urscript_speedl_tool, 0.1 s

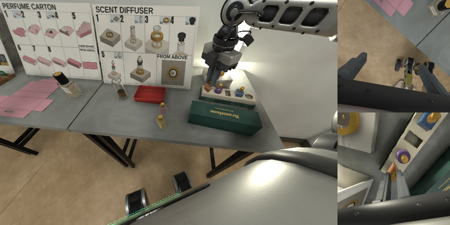R 163 265 366, 0 100 0, 51 0 -86, 13. L -479 92 167, 0 100 0, 94 0 34, 110. Base. Head -20 52. Camera 347, 0 78 62, 100 0 0

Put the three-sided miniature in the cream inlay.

speedl(in_tool([-0.002, -0.002, 0.024, 0.00, 0.00, 0.00]), a=5) # right
rq_move(234) # right
speedl(in_tool([0.000, 0.000, 0.000, 0.00, 0.00, 0.00]), a=5) # left
rq_move(0) # left
set_base([0.000, 0.000, 0.00])
set_head([0.00, 0.00])
